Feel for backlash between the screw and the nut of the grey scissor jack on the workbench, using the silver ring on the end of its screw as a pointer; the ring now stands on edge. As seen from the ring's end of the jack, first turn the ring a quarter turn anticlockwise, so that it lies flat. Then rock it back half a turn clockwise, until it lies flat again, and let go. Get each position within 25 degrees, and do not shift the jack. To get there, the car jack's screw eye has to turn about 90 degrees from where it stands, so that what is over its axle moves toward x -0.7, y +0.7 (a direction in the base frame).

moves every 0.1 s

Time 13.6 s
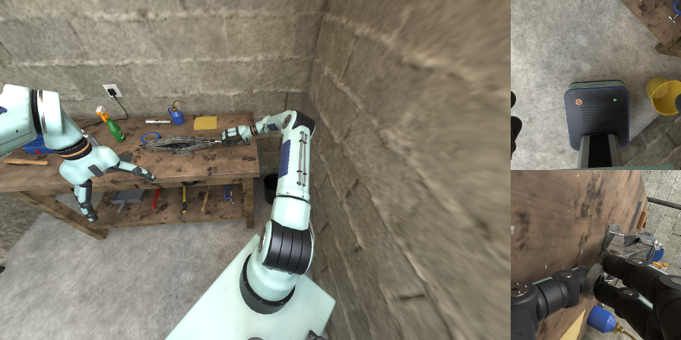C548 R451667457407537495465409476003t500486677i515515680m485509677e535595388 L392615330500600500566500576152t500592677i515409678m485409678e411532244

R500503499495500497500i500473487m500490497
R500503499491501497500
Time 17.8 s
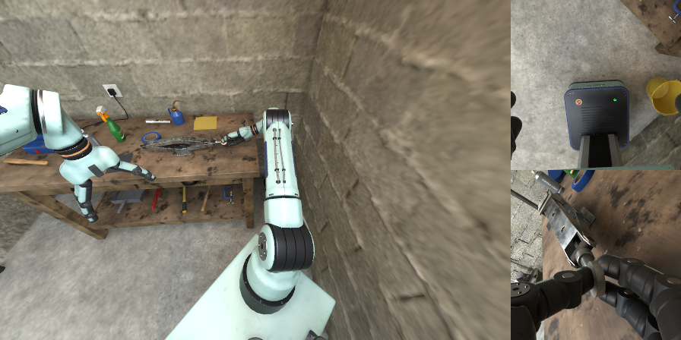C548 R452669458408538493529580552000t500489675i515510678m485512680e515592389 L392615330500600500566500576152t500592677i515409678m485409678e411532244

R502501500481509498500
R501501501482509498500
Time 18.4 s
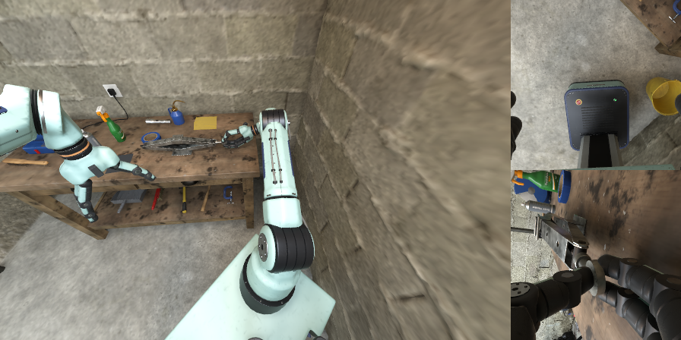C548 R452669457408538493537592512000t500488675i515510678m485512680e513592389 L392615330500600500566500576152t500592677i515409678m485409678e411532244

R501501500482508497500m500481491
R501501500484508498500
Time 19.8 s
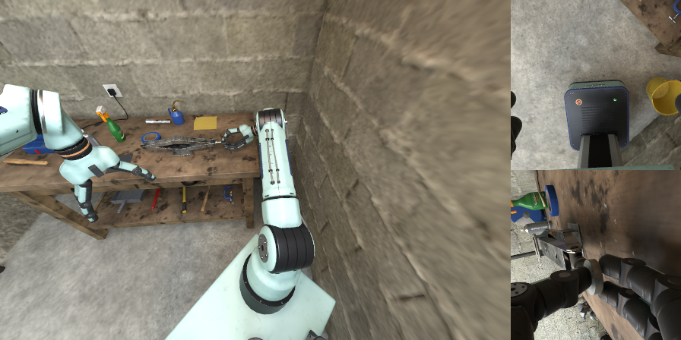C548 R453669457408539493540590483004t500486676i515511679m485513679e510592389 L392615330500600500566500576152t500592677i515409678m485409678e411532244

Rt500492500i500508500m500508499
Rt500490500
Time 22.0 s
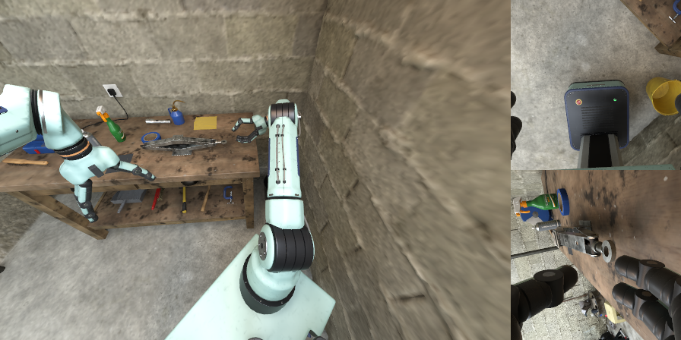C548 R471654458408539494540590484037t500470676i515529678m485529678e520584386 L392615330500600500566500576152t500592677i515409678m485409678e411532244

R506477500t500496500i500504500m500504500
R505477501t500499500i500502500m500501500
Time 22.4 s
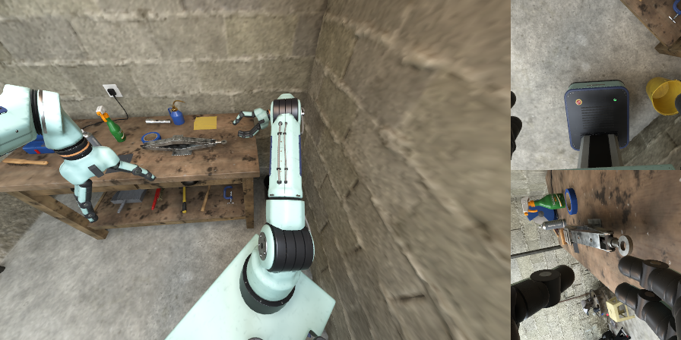C548 R474644459408539494540590484044t500466677i515532678m485532678e522580384 L392615330500600500566500576152t500592677i515409678m485409678e411532244

R503480499t500496500i500504500m500504500
R502481500t500499500i500501500m500501500
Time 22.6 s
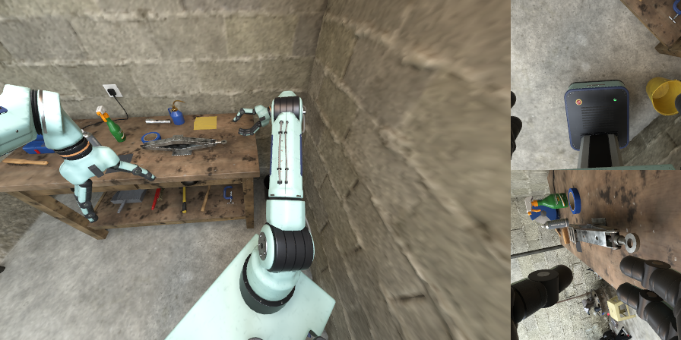C548 R475640458408539494540590483047t500465677i515534679m485534678e522577383 L392615330500600500566500576152t500592677i515409678m485409678e411532244

R501483500t500496500i500505500m500505500
R501486500t500499500i500501500m500501500
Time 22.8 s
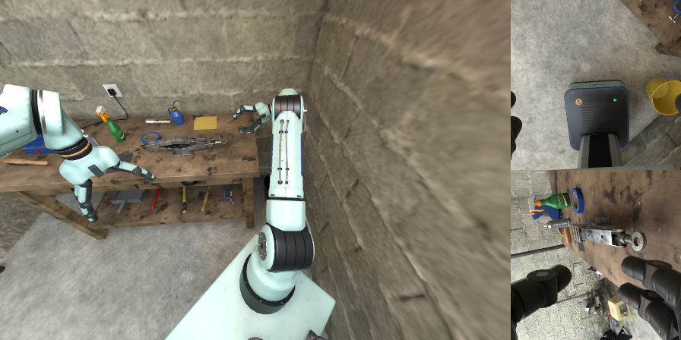C548 R475636459408539494540590484050t500463677i515535679m485535678e523576382 L392615330500600500566500576152t500592677i515409678m485409678e411532244

R501488500t500496500i500504500m500504500
R501490501t500499500i500501500m500501500
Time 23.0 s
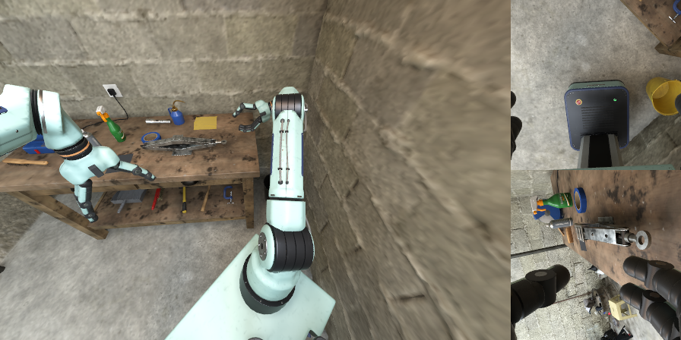C548 R475634459408539494540590484053t500462677i515537679m485537678e523575382 L392615330500600500566500576152t500592677i515409678m485409678e411532244

R500493500t500496500i500504500m500504500
R500495500t500493500i500507500m500507500
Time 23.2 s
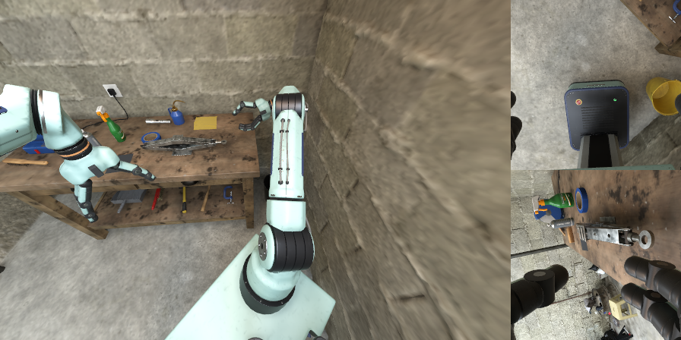C548 R475632459408539494540590484056t500460677i515538679m485538678e523574381 L392615330500600500566500576152t500592677i515409678m485409678e411532244

R500497499t500490500i500510500m500510500
Rt500489500i500511500m500511500
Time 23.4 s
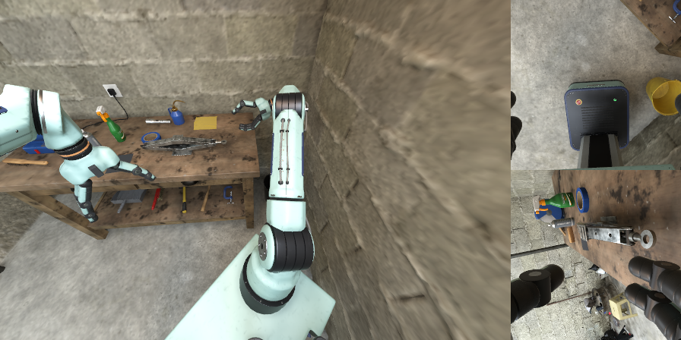C548 R475631459408539494540590484067t500455677i515544679m485544678e523574381 L392615330500600500566500576152t500592677i515409678m485409678e411532244

R500500500t500489500i500511500m500511500
hold
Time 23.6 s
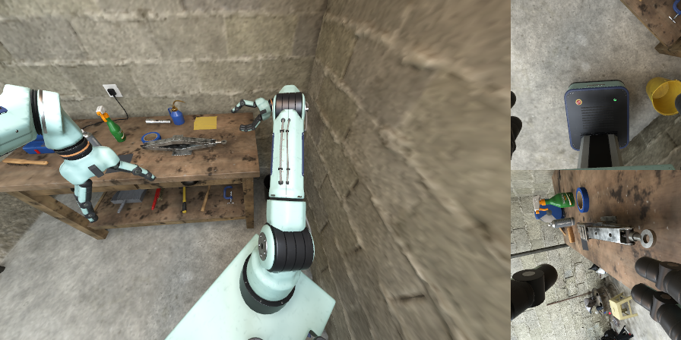C548 R475631459408539494540590484080t500448677i515550679m485550678e523574381 L392615330500600500566500576152t500592677i515409678m485409678e411532244

hold
Rt500499500
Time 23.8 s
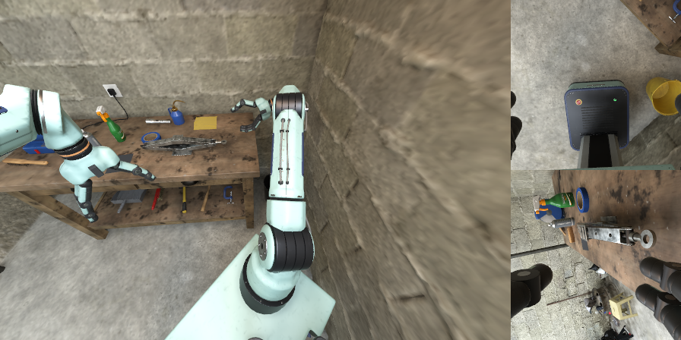C548 R475631459408539493540590484087t500444677i515554679m485554678e523574381 L392615330500600500566500576152t500592677i515409678m485409678e411532244

hold
hold
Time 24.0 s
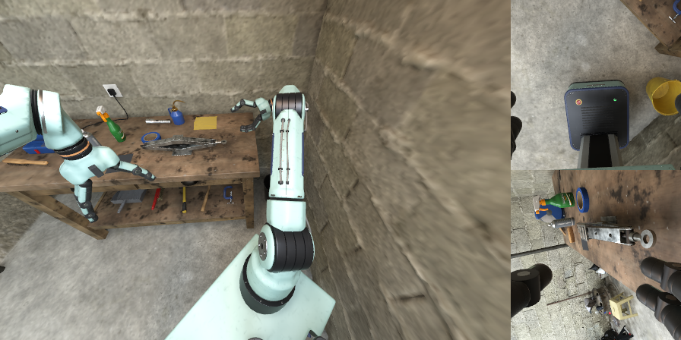C548 R475631459408539494539590484088t500444677i515554679m485554678e523574381 L392615330500600500566500576152t500592677i515409678m485409678e411532244

hold
hold
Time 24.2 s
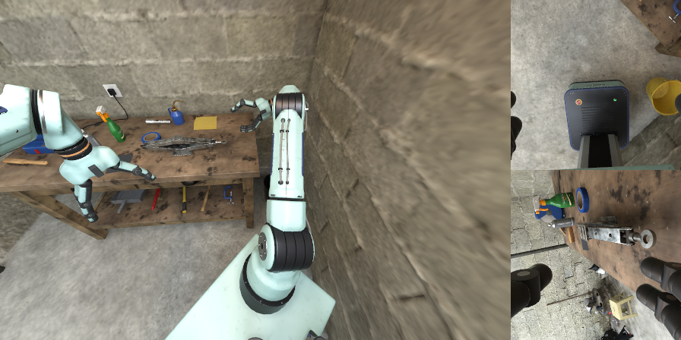C548 R475631459408539494539590484088t500444677i515554679m485554678e523574381 L392615330500600500566500576152t500592677i515409678m485409678e411532244

hold
hold
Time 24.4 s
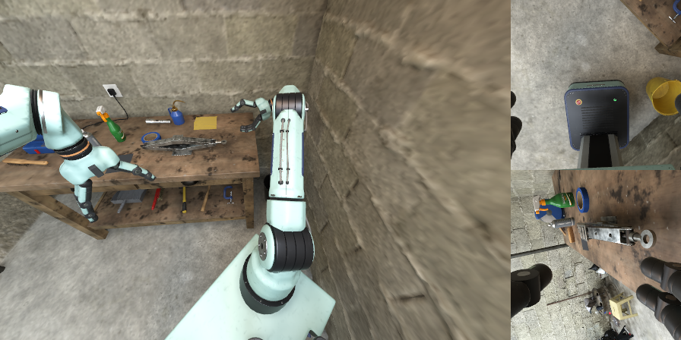C548 R475631459408539494539590484088t500444677i515554679m485554678e523574381 L392615330500600500566500576152t500592677i515409678m485409678e411532244

done
